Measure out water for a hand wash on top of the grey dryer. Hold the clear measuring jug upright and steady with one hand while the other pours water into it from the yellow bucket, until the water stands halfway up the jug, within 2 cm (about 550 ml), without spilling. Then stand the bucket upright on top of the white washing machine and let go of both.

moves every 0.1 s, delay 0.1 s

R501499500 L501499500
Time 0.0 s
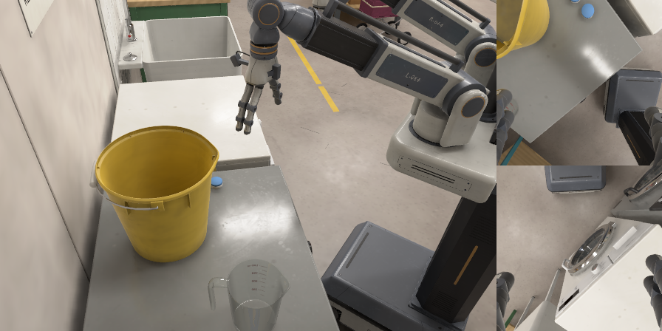C540 R563629584500600501442500419126t500425646i512574647m488574647e586580579 L510630460500600501559499581126t500575645i512426647m488426647e532579464

L501500499
L502501496502501500500
L504504491504502500500
L505508485506502500500
L505512477509503501500
L505514470512504502500
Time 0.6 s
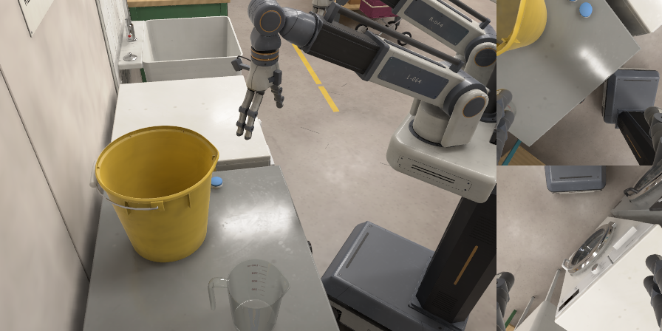C540 R563629584500600501442500419126t500425646i512574647m488574647e586580579 L511633456501600507561494579126t500575645i512426647m488426647e533582455

L505514462515504503500
L504514455518504505500
L502513448519504508500
L501511443520503511500
L500509441519501514500
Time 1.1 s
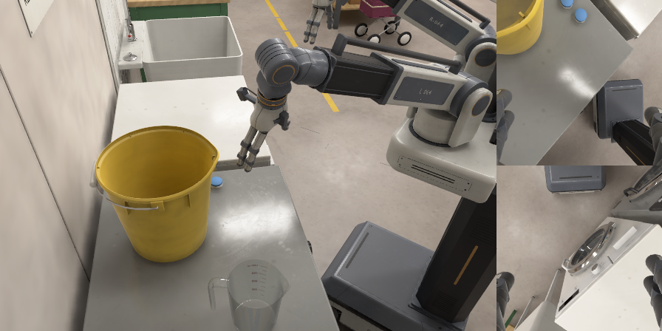C540 R563629584500600500442500419126t500425646i512574647m488574647e586580579 L511641432492592539568477570126t500575645i512426647m488426647e537592421

L500509441518499516500
L502509442516497517500
L504511442514496518500
L506513442512495519500
L509516443511494519500
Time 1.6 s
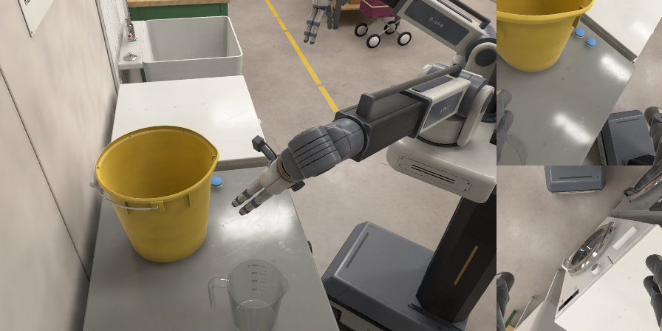C540 R563629584500600500442500419126t500425646i512574647m488574647e586580579 L511646403465571561572479566126t500575645i512426647m488426647e549606384

L513520444509493519500
L516523446507492519500
L519526449506491518500
L520527453505491516500
L521527459503491514500
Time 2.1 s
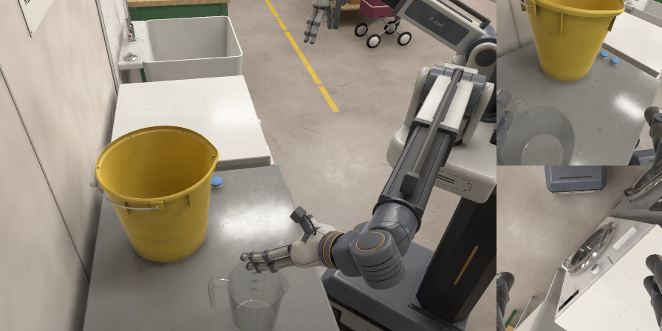C540 R563629584500600501442500419126t500425646i512574647m488574647e586580579 L517657378440550563568490573126t500575645i512426647m488426647e568628360

L520525466502492512500
L517521473501494510500
L514517479500495508500
L511512486500496505500
L508508492500497503500
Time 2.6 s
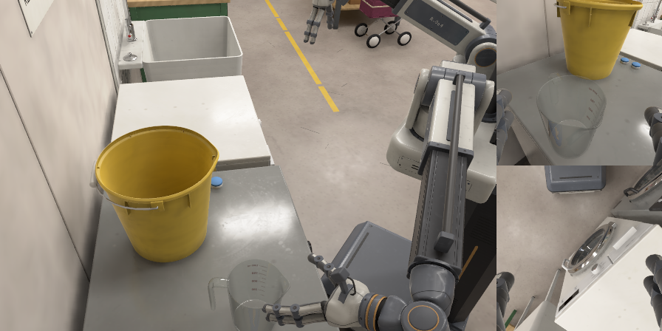C540 R563629584500600501442500419126t500425646i512574647m488574647e586580579 L524668363426536556560499580126t500575645i512426647m488426647e580643351

L504503496
hold
L501499500
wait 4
L501497502
hold
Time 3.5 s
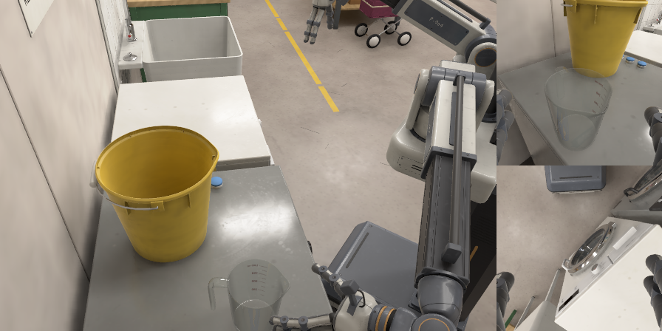C540 R563629584500600501442500419126t500425646i512574647m488574647e586580579 L526670361424534555559500581126t500575645i512426647m488426647e582645350

hold
L501498501
R501499501
hold
L500500501
L498506502
L494514503
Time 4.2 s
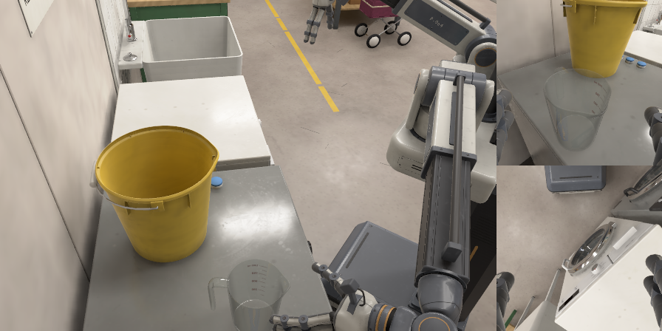C540 R563629584500600501442500419126t500425646i512574647m488574647e586580579 L525670361424534555559500581126t500575645i512426647m488426647e581645351

L490525506
L487533509
L483536513
L479533516
L476525518500500500500
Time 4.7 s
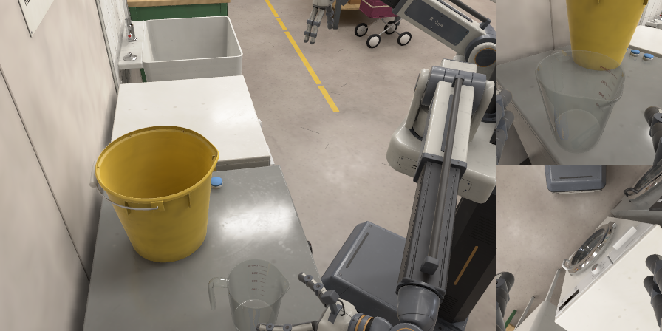C540 R563629584500600501442500419126t500425646i512574647m488574647e586580579 L517687367424534555559500581126t500575645i512426647m488426647e575659354

L476516519
L478510517
L481507515
L486505511
L490503508
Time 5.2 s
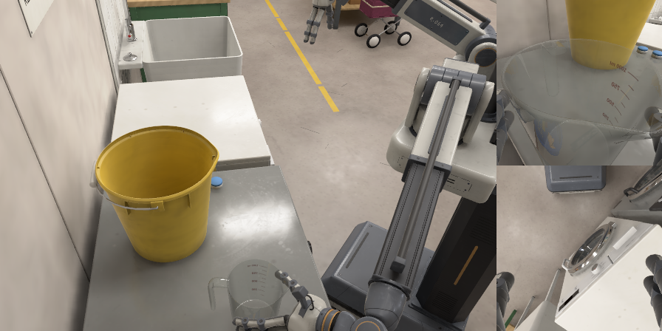C540 R563629584500600501442500419126t500425646i512574647m488574647e586580579 L507693374424534555559500581126t500575645i512426647m488426647e566664361

L495501505
L497500504
hold
L500498501
hold
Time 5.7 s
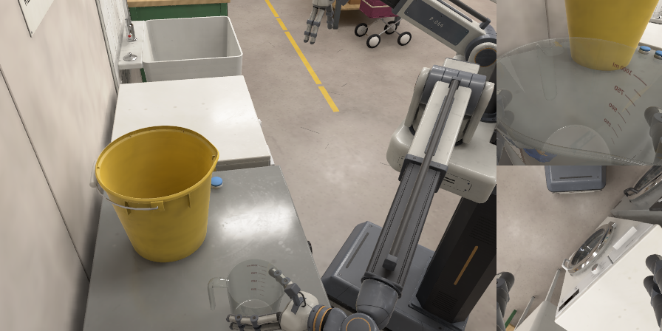C540 R563629584500600501442500419126t500425646i512574647m488574647e586580579 L506693375424534555559500581126t500574646i512427647m488427647e564665362

hold
Lt500499500i500501500m500501500
Lt500495500i500505500m500505500
hold
Lt500495500i500505500m500505500
Lt500496500i500504500m500504500
Lt500496500i500505500m500505500
Li500504500m500504500
Lt500497500i500504500m500504500
Li500504500m500504500
Lt500497500i500504500m500504500
Lt500497500i500499500m500504500
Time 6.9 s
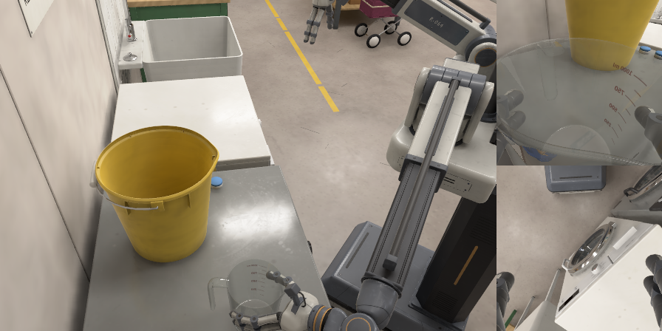C540 R563629584500600501442500419126t500425646i512574647m488574647e586580579 L506693375424534555559500581109t500565646i512438647m488439647e564665362

Lt500501500i500499500m500499500
Lt500486502i500512501m500510501
Lt500471502i500524502m500522502
Lt500460499i500531500m500531500
Li500530501
Lt500461498i500532500m500532500
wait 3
L501496501
L501493501
L501489501
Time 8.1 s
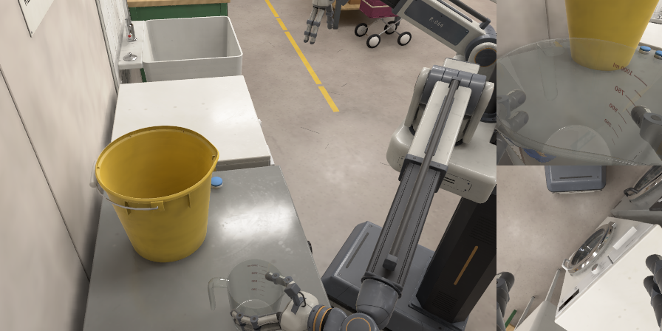C540 R563629584500600501442500419126t500425646i512574647m488574647e586580579 L506692375424534555559500581104t500561646i512439647m488441647e564664362

L501486503
L502484510
L503484519500499500500
L505487529
L507490536500498501500
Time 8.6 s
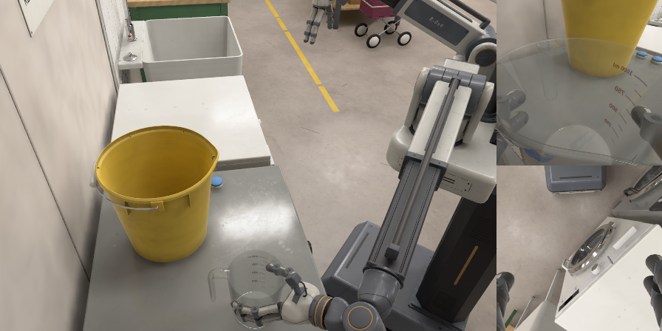C540 R563629584500600501442500419126t500425646i512574647m488574647e586580579 L506686381424535555558500581104t500561646i512439647m488441647e566659369

L508494542500498501500
L508497547500498500500
L508498551500498500500
L509499553500497500500
L509499553
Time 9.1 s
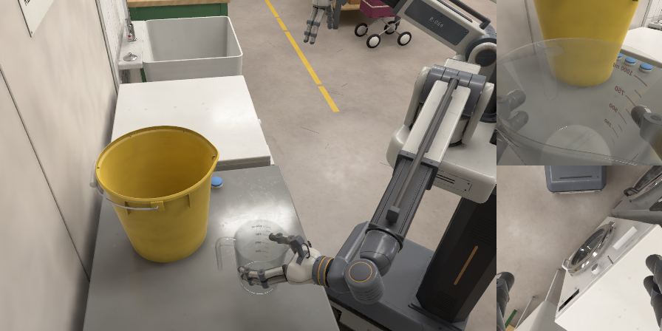C540 R563629584500600501442500419126t500425646i512574647m488574647e586580579 L510685402421534552555500584104t500561646i512440647m488441647e572657393

L508499551500498500500
L508499547500498500500
L508500543500498500500
L506502536
L505505528500499501500
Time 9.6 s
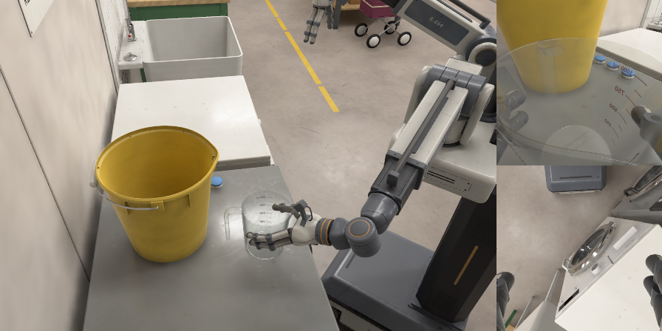C540 R563629584500600501442500419126t500425646i512574647m488574647e586580579 L514686425419535548551500586104t500561646i512440647m488441647e578656416

L503509518
L502511509
L501511503
L501510501
L501507500
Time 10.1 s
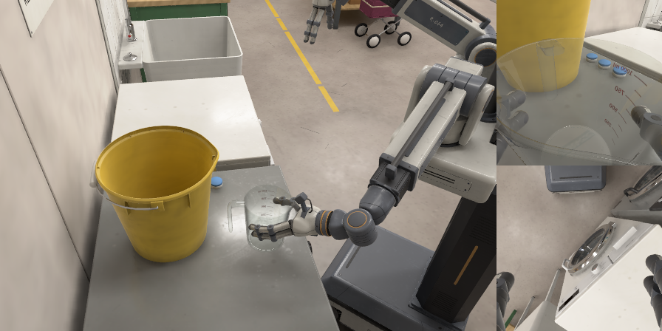C540 R563629584500600501442500419126t500425646i512574647m488574647e586580579 L514692432419534548551500586104t500561646i512440647m488441647e580661420

L501505500
hold
hold
L501498500
hold
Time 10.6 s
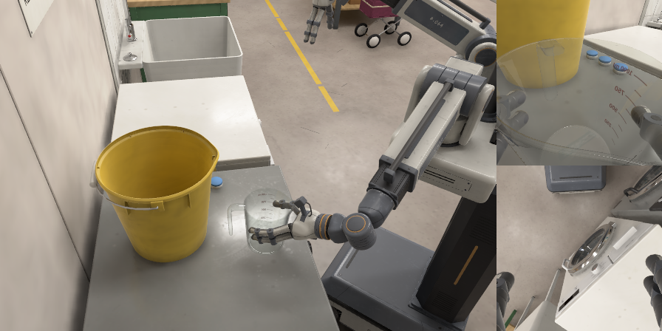C540 R563629584500600501442500419126t500425646i512574647m488574647e586580579 L514693432419534548551500586104t500561646i512439647m488441647e579662420

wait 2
L501499501t500467500i500528501m500527501
Lt500486501i500512501m500511501
Lt500501500i500499500m500499500
Lt500502500i500498500m500498500
Lt500503500i500497500m500497500
Lt500503500i500497500m500497500
Lt500510500i500491500m500490500
Li500491500m500490500
Lt500508500i500493500m500492500
